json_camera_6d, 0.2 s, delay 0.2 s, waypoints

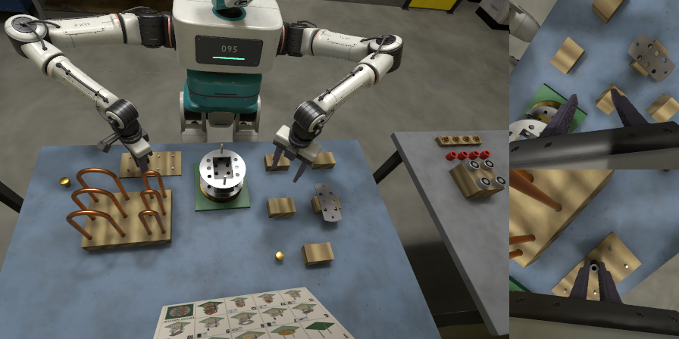R -391 -12 937, -15 53 84, -70 -65 28, 18. L 102 6 888, -13 54 83, 83 52 -20, 73. Base. Camera 872, 15 -53 -84
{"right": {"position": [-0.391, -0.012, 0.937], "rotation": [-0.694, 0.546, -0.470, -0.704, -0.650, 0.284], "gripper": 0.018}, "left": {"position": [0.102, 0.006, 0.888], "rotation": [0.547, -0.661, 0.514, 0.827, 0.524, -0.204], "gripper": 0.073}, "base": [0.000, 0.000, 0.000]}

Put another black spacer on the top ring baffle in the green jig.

{"right": {"position": [-0.391, -0.012, 0.936], "rotation": [-0.690, 0.555, -0.465, -0.710, -0.644, 0.284], "gripper": 0.009}, "left": {"position": [0.205, 0.055, 0.905], "rotation": [0.155, -0.823, 0.546, 0.978, 0.205, 0.031], "gripper": 0.073}, "base": [0.000, 0.000, 0.000]}
